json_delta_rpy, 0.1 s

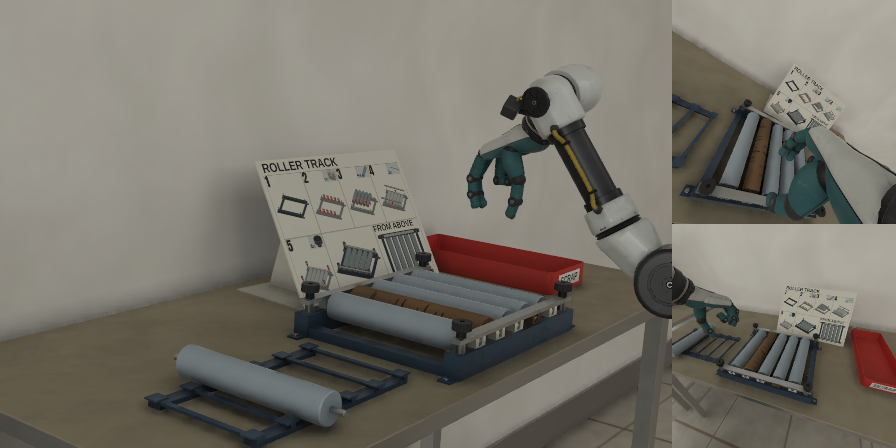R 502 -256 266, 6 -3 -100, 89 -46 7, 53, tips 15 13 124, 24 80 125, 7 81 125, -10 40 66, -21 39 60. Base. Camera 70 1278 532, 41 -89 -19, -90 -43 5

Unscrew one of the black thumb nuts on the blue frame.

{"arm": {"position": {"x": -0.4, "y": -2.5, "z": -0.4}, "rotation": {"roll": 0.2, "pitch": 0.0, "yaw": 0.0}}, "base": {"forward": 1.0, "left": 8.0, "turn_left": 0.3}}
